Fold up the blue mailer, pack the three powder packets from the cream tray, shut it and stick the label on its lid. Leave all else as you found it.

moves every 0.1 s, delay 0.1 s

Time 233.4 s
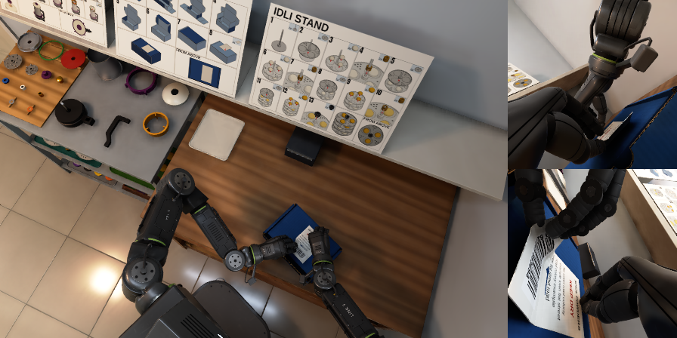C568 R554809316530581550465461585000t511539604i518543606m503542605r489542602l476544592e577748214 L530806302568570520432571481009t511472604i518453605m504449605r490456602l478454592e437768344

L489495492t502504500l499492500e488509498
L485482500501500501500t502509500i500492500m500494500r500489500l499490500e484495503
L480469510502499502500t502507500i500497500m500498500r500495500l500496500
L477467523506498507500t502512500i500493500m500493500r500491500l500492500
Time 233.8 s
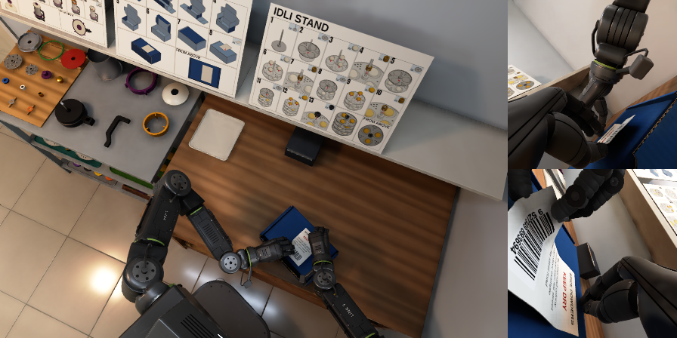C568 R554809316530581550465460585000t511539604i519543606m503542605r489542602l476544592e577747214 L526802301568571521432571482021t513479604i518445605m504444605r490445602l477443592e432768345

L476473532509497511500t501507500i500498500m500498500r500497500l500498500
L477482540513496514500t500511499i500493500m500493500r500492500l500492500
L477487541513496515500t499506499i500497500m500497500r500497500l500497500
L480490536512496514500t498510499i500493500m500493500r500493500l500493500
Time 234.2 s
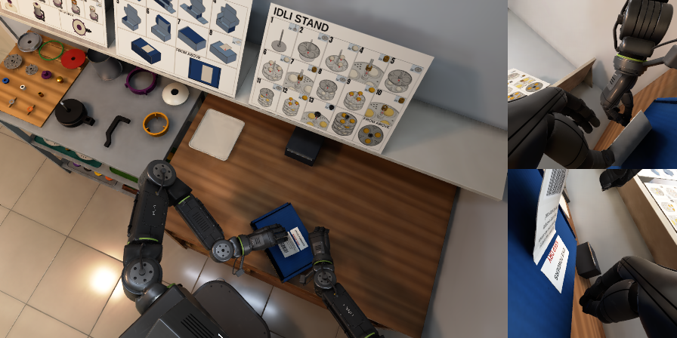C568 R554810316530581550465461585000t511539604i519543606m503542605r489542602l476544592e577748214 L518795313557576532423563487037t515488604i518439605m504439605r490438602l477436592e422757348

L485493527509497511500e488466505
L490496519507498509500t497505500e510451506
L493498513505499507500t497501500e540418504
L492497516506498507500t497499501e550406497
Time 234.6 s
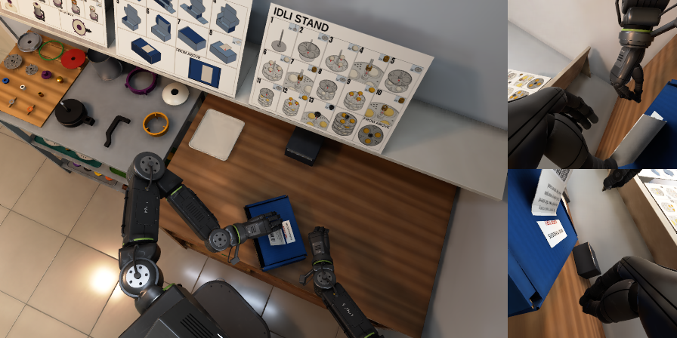C568 R554810316530581550465461585000t511539604i519543606m503542605r489542602l476544592e577748214 L514793321548579539417555490048t513495603i518435605m504434605r490434602l477432592e422742350

L492496515t498497501e539424493
L493496512t498496501
Lt500494500
Lt501495500
